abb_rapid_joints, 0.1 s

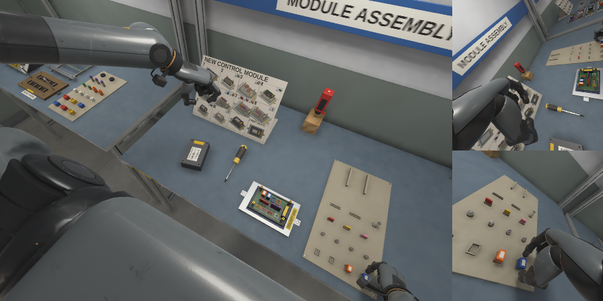R joints -23 58 -37 106 -12 -40 84, 350 -355 895, -6 0 -100, 96 -29 -6, 15, tips 16 25 123, 25 68 125, 6 43 75, -13 40 67. L joints 18 110 -30 126 110 -33 -16, 488 329 1225, 0 0 -100, -76 65 0, 16, tips 18 -24 108, 26 -69 109, 6 -44 75, -13 -40 67. Torso joints 907. Base. Head 29 56. Camera 112 35 1650, 49 27 -83, 48 -88 0
T_ROB_R: MoveAbsJ [-22.6,57.9,-37.1,106.0,-12.5,-39.6,83.6], vmax, fine, tool0;
T_ROB_R: g_MoveTo 14.6;
T_ROB_R: Set_thumb [16.4,24.9,123.3];
T_ROB_R: Set_index [25.5,68.5,125.0];
T_ROB_R: Set_middle [5.6,43.5,74.8];
T_ROB_R: Set_ring [-13.1,40.3,66.7];
T_ROB_L: MoveAbsJ [18.3,109.8,-30.0,126.0,110.2,-33.4,-15.6], vmax, fine, tool0;
T_ROB_L: g_MoveTo 16.4;
T_ROB_L: Set_thumb [17.7,-23.7,107.7];
T_ROB_L: Set_index [26.0,-69.2,109.2];
T_ROB_L: Set_middle [5.6,-43.9,74.7];
T_ROB_L: Set_ring [-13.1,-40.3,66.9];
Set_torso [907.0];
Set_base [0.0,0.0,0.0];
Set_head [28.9,55.7];

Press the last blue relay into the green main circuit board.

T_ROB_R: MoveAbsJ [-22.6,57.6,-37.2,105.6,-12.7,-39.4,83.6], vmax, fine, tool0;
T_ROB_R: g_MoveTo 14.0;
T_ROB_R: Set_thumb [17.0,26.3,123.3];
T_ROB_R: Set_index [25.2,67.0,125.0];
T_ROB_R: Set_middle [5.6,43.4,74.0];
T_ROB_R: Set_ring [-13.2,40.6,66.0];
T_ROB_L: g_MoveTo 16.5;
T_ROB_L: Set_thumb [17.8,-23.3,107.7];
T_ROB_L: Set_index [25.6,-68.6,109.6];
T_ROB_L: Set_middle [5.6,-43.9,74.8];
T_ROB_L: Set_ring [-13.1,-40.2,67.0];
Set_head [28.8,55.7];
